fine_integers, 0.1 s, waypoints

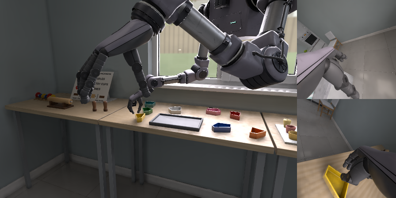R 433 -387 61, 0 0 -100, 100 -2 0, 19, tips 15 30 124, 22 63 125, 5 64 125, -11 41 66, -27 38 59. L 593 425 352, 0 0 -100, -100 0 0, 96, tips 15 12 123, 26 -105 124, 5 -106 125, -16 -106 122, -40 -102 103. Base. Camera 614 804 429, -21 -95 -23, -98 22 -1
43339,-38662,6143,22382,22044,-6,1862,1524,3027,12428,2192,6345,12549,500,6433,12513,-1136,4063,6561,-2703,3755,5932,59261,42472,35235,-22211,22210,6,9600,1502,1198,12309,2592,-10543,12444,500,-10620,12530,-1612,-10634,12168,-3972,-10203,10318,0,0,0

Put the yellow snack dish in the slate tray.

43308,-38592,5655,22442,21974,-15,2009,1485,2898,12487,2182,6475,12546,500,6381,12439,-1127,4065,6575,-2705,3760,5988,59278,42470,35201,-22212,22215,6,9600,1501,1198,12309,2592,-10543,12444,500,-10620,12530,-1612,-10634,12168,-3973,-10203,10318,17,16,5
